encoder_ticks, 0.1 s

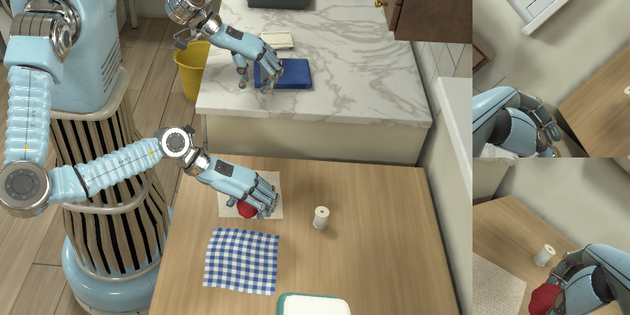R joints 4 64 -20 124 19 -58 57, 473 -292 72, 0 1 -100, 100 -7 0, 60, tips 16 51 128, 25 127 127, 6 129 127, -11 125 122, -27 126 106. L joints 83 33 -69 126 37 -102 95, 468 -62 242, 0 0 -100, -99 10 0, 34, tips 16 -64 127, 25 -114 127, 6 -114 127, -11 -115 122, -28 -118 106. Torso joints 403. Camera 523 -1008 939, -7 70 -71, 100 10 0
2099,2771,1815,3464,2260,1391,2694,60,16,51,128,25,127,127,6,129,127,-11,125,122,-27,126,106,2991,2428,1261,3479,2473,889,3127,34,16,-64,127,25,-114,127,6,-114,127,-11,-115,122,-28,-118,106,403

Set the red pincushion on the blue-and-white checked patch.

2041,2846,1864,3406,2322,1509,2675,46,16,55,128,24,123,128,6,126,127,-11,124,122,-27,126,106,2987,2356,1223,3496,2439,856,3166,34,16,-64,127,25,-114,127,6,-114,127,-11,-115,122,-28,-118,106,402
